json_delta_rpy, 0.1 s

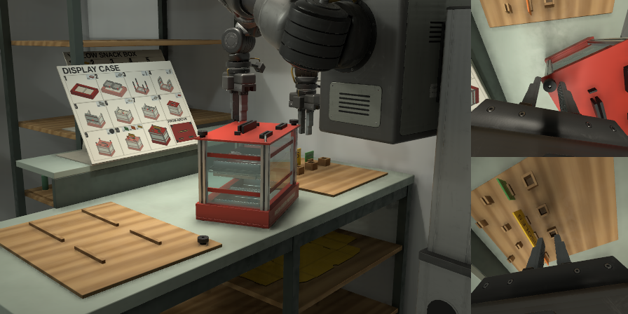R 642 -318 147, 0 0 -100, -100 0 0, 20. L 609 -13 227, 0 0 -100, -99 15 0, 34. Base. Camera -587 957 454, 76 -61 -22, -63 -78 0

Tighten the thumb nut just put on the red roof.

{"left": {"position": {"x": 0.3, "y": 0.2, "z": -0.1}, "rotation": {"roll": 0.0, "pitch": 0.0, "yaw": 11.7}}}
